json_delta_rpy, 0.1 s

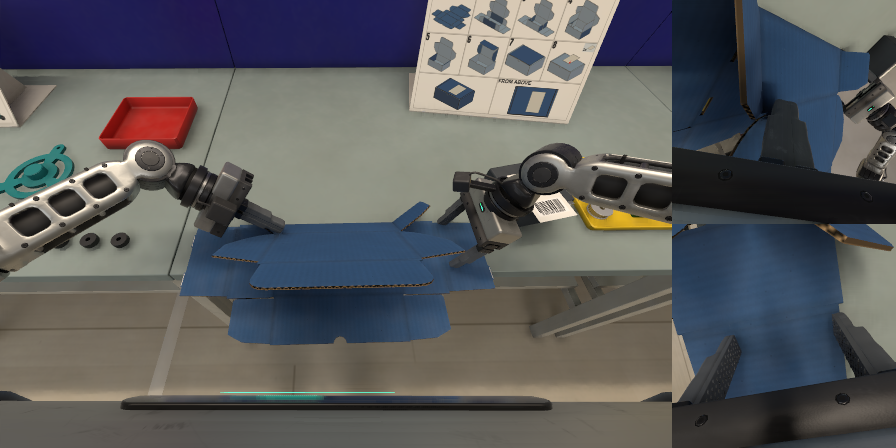R 385 -223 17, -1 35 -94, 100 5 0, 84. L 384 106 74, -11 -80 -59, 41 -57 71, 0. Base. Head 0 57. Camera 108 1 506, 54 0 -84, 0 -100 0

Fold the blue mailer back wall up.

{"left": {"position": {"x": 1.1, "y": 0.9, "z": 3.4}, "rotation": {"roll": -2.8, "pitch": 4.1, "yaw": 1.8}}}
